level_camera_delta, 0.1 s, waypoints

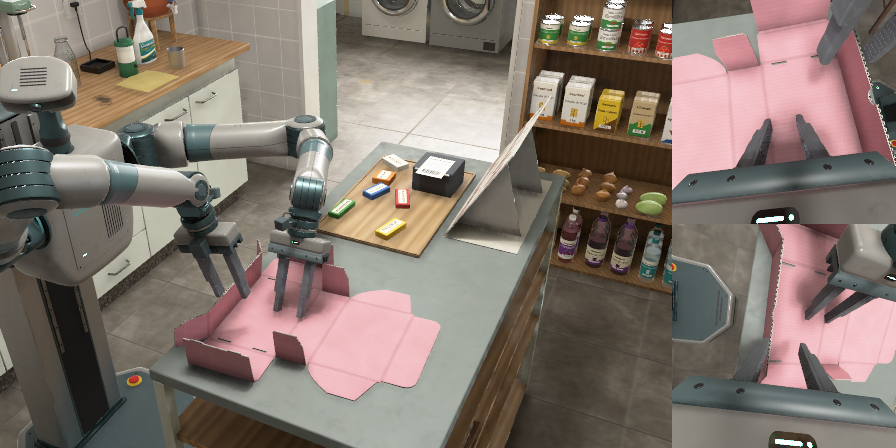R -235 900 1197, 25 97 4, 90 -21 -38, 55. L -117 973 1225, -18 89 -41, -92 0 40, 45. Base. Camera 992, -1 52 85, 100 1 0

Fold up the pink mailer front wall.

R413485474506500506500 L499511500501501500501 B500499500
